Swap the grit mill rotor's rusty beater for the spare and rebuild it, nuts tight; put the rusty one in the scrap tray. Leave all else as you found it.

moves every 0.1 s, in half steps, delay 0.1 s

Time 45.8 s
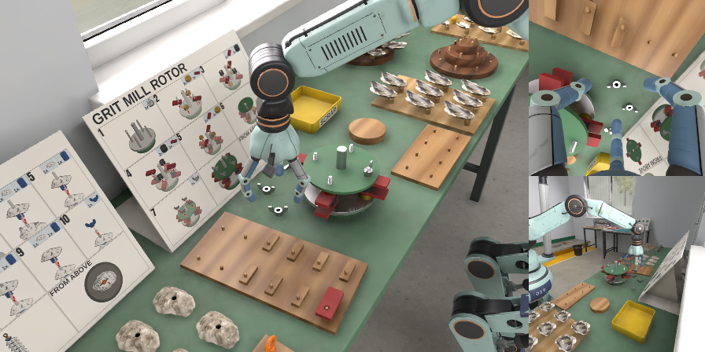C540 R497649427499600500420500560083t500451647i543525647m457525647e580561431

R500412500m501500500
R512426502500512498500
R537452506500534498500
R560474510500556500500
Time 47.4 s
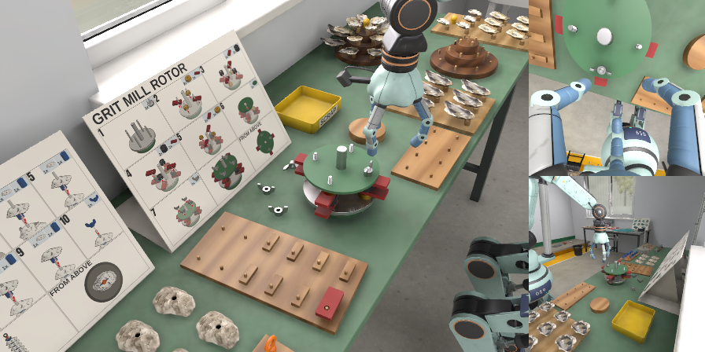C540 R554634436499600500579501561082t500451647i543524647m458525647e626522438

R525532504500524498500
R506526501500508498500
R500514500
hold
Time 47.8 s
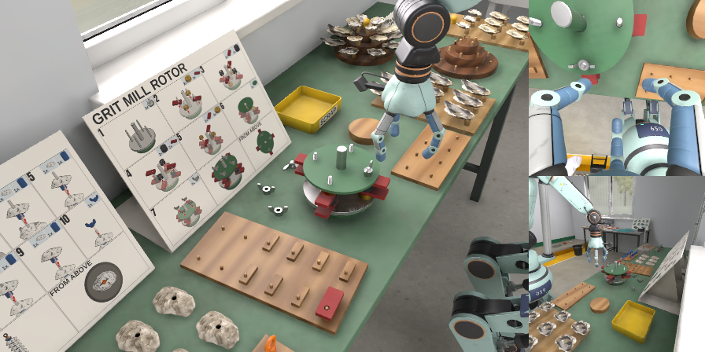C540 R558639436500600500586500552082t500451647i543524647m458525647e625522438

hold
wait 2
R502510500
R502520500
R500526498
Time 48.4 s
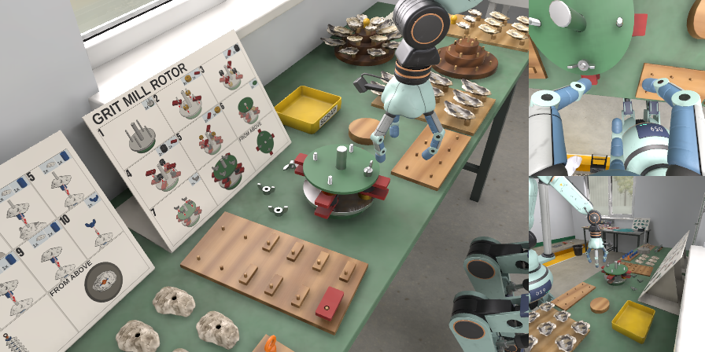C540 R558641436500600500586500552082t500451647i543524647m458525647e624522438

R498528502
R491518520
R480504536
R464500528
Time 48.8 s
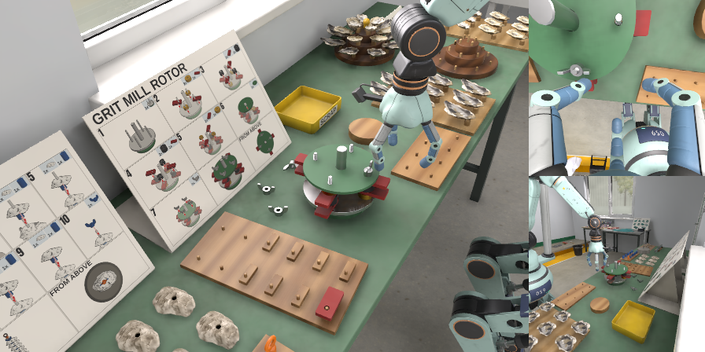C540 R556645439500600500586500552082t500451647i543524647m458525647e620524439

R451500508
R454500481
R469500461t500497500
R496500450
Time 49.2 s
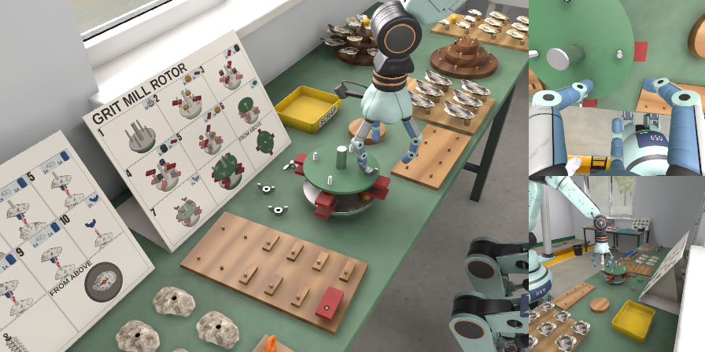C540 R547645438501600500586500552080t500454647i543524647m458525647e614527438

R518500452t500495499
R540500473
R552500495
R546500523t500501500
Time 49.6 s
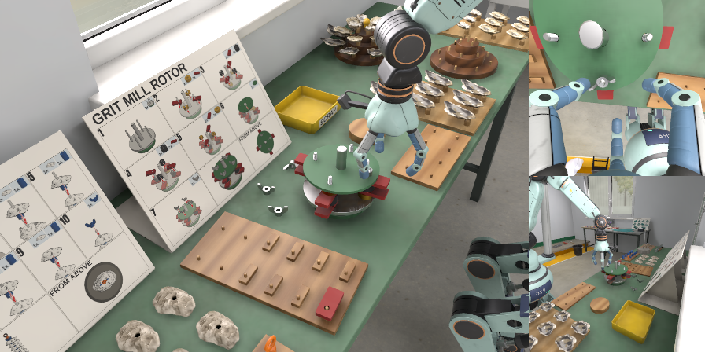C540 R554645431500600500586500552085t500447646i543524647m458525647e619525437

R529500542t500503500
R500500551t500505500
R475500545t500506500
R456500526t500506501
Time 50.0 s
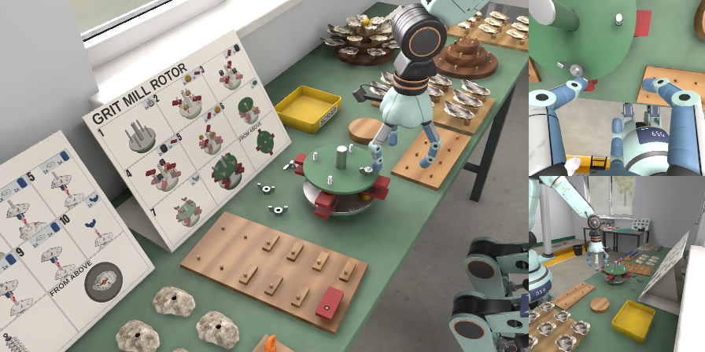C540 R555645440500600499585500552082t500451646i543524647m458525647e620524439

R445500501t500503501
R457498473t500500501
R474498454t500497500
R504498451t500495500
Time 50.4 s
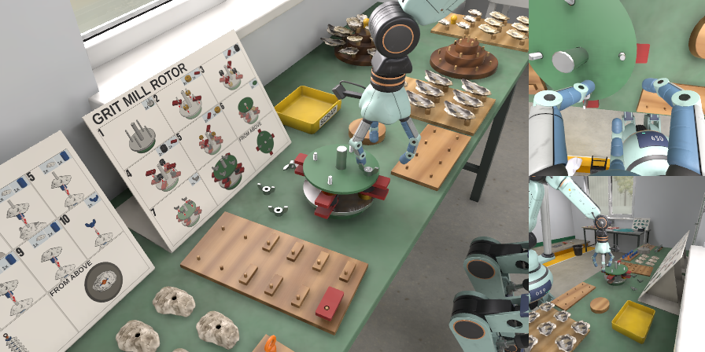C540 R547645437501600500586500552078t500456647i543524647m458525647e614527438

R528498459t500494500
R545498478t500495500
R551500504
R541500530
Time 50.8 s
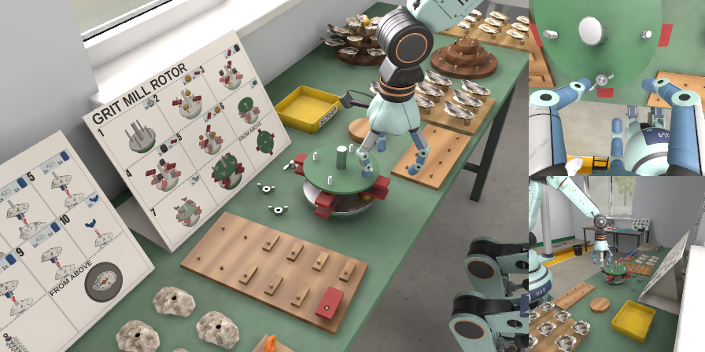C540 R553644431500600500586500552084t500448647i543524647m458525647e620524437

R522500545t500503500
R494500550t500504500
R471500543t500505500
R453500520t500505500
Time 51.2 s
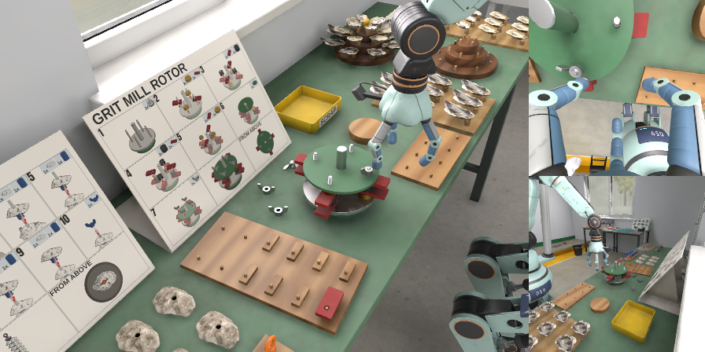C540 R556644440500600499585500552083t500449647i543524647m458525647e620524439

R448500492
R460500466
R482500452t500497500
R510500452t500495500
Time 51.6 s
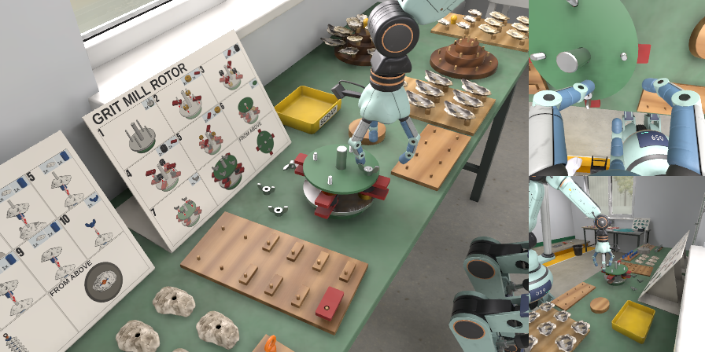C540 R547644436501600500586500552079t500456646i543524647m458525647e614527438

R534500460t500494500
R548500484
R550500510
R536498535
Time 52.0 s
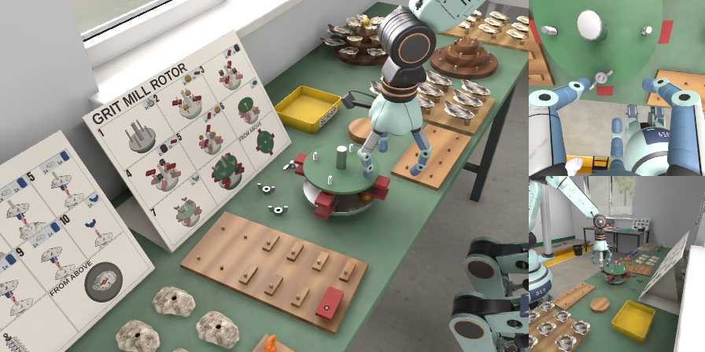C540 R555644432500600500586500552084t500447646i543524647m458525647e620524437

R516498548t500503501
R488500549t500504501
R464500538t500505500
R449500512t500504500
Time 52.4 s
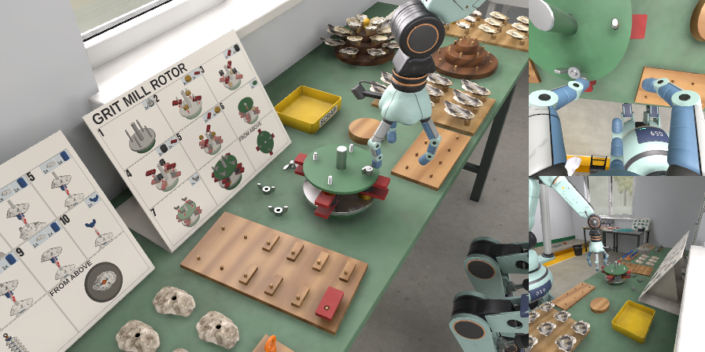C540 R554644441500600499585500552081t500452647i543524647m458525647e620525439

R449500486
R465500463
R490500449t500496500
R516500453t500495500
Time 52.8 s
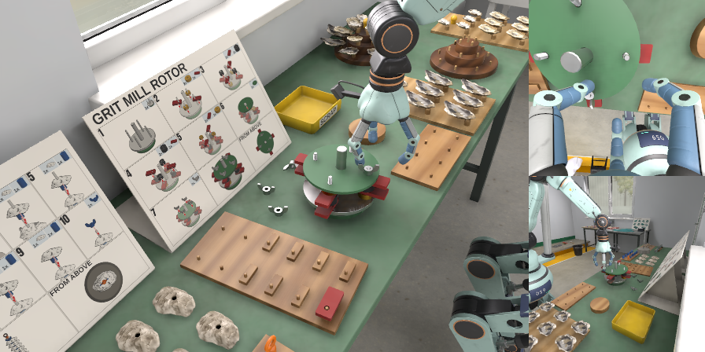C540 R547644435500600500586500552079t500455647i543524647m458525647e615527437

R539500467t500495500
R552500493t500497500
R548498518
R529498540t500502500
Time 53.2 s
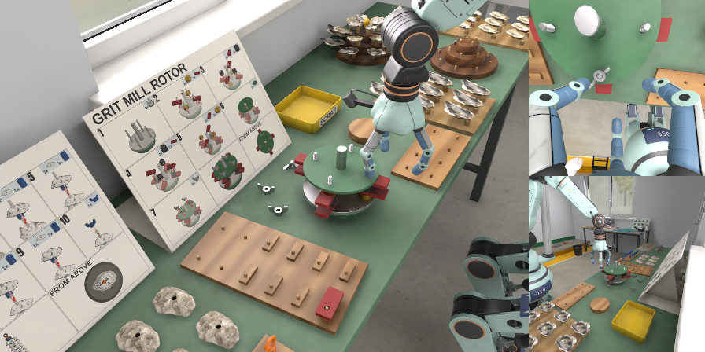C540 R556644433500600500586500552085t500447647i543524647m458525647e621524437

R506500550t500504500
R479500546t500505500
R459500531t500505500
R450502504
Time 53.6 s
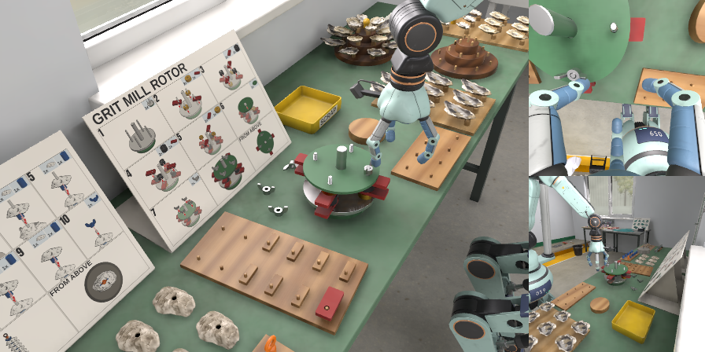C540 R553644442500600499585500552082t500451647i543524647m458525647e619525439

R456502479t500500499
R477500461t500499500
R499500456t500499500
R505500469
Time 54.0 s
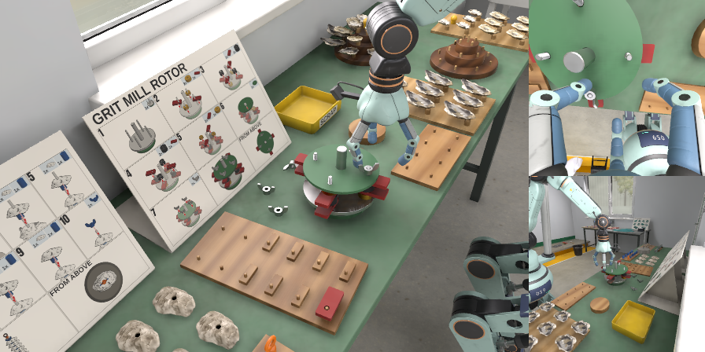C540 R548644435500600500586500552082t500451647i543524647m458525647e615527437

hold
hold
hold
R502500500
